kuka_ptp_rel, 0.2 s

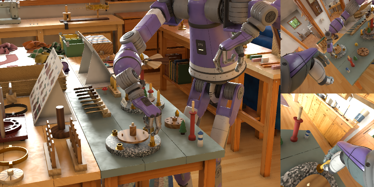R joints 81 2 -79 45 97 -53 -62, 531 111 80, 1 3 -100, 0 100 3, 4, tips 15 36 124, 23 55 125, 6 56 125, -10 43 55. L joints 106 99 -81 124 108 -60 -24, 360 326 327, 0 0 -100, -70 71 0, 44, tips 15 -17 124, 23 -76 125, 6 -76 126, -10 -40 66. Torso joints 482. Base. Camera 1581 1000 701, -70 -63 -32, -67 75 -2

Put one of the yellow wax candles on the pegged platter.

R: PTP_REL {A1 -0.37, A2 -0.49, A3 0.22, A4 -1.14, A5 0.10, A6 0.09, A7 -0.93}
R: GRIP(0.0)
L: GRIP(43.8)
